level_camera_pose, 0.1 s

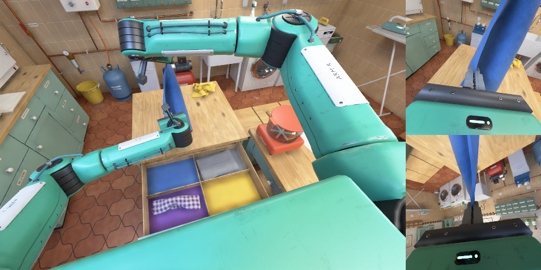R -134 287 589, 18 62 77, -97 0 23, 3. L -162 498 516, -42 33 85, 90 0 44, 3. Base. Camera 1603, 0 78 62, 100 0 0
R467572397518562577403500523003 L459624379458533585590500544003 B500500500

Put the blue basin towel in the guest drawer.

R467572397519562577403500523000 L459624379458532585590500544001
